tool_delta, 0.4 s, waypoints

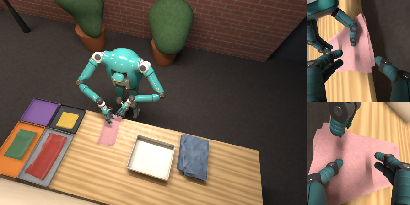R -352 1644 687, 44 72 -54, -12 -54 -83, 66, tips 0 -42 146, 12 41 147, -12 41 147. L -280 1630 753, -60 69 -40, 33 67 67, 66, tips 0 43 146, 12 -41 146, -12 -41 147. Base. Camera 2483, 5 87 48, 100 -5 0

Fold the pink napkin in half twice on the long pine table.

R499498499500500500502t500498500i500501500m500500500 L500500500500500500501t500500500i500500500m500500500 B500500500
